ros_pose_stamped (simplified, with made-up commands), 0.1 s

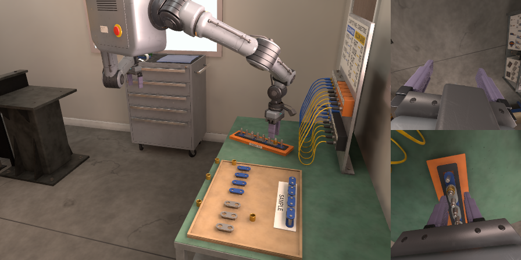R 426 -460 922, 1 0 -100, -100 -6 -1, 35. L 361 500 1008, 0 0 -100, 0 -100 0, 94. Base. Camera -777 -1092 1539, 66 63 -41, 68 -73 -2
right_pose: {position: {x: 0.4263, y: -0.4603, z: 0.9222}, orientation: {x: -0.729, y: 0.685, z: -0.002, w: 0.002}}
right_gripper: {position: 0.0352}
left_pose: {position: {x: 0.3612, y: 0.5003, z: 1.0077}, orientation: {x: 1.000, y: 0.000, z: 0.000, w: 0.000}}
left_gripper: {position: 0.0940}
base: {forward: 0.0000, left: 0.0000, turn_left: 0.000}

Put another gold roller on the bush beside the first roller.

right_pose: {position: {x: 0.3885, y: -0.4437, z: 0.9285}, orientation: {x: -0.745, y: 0.667, z: -0.002, w: 0.002}}
right_gripper: {position: 0.0320}
left_pose: {position: {x: 0.3606, y: 0.5005, z: 1.0076}, orientation: {x: 1.000, y: 0.000, z: 0.000, w: 0.000}}
base: {forward: 0.0000, left: 0.0001, turn_left: 0.000}
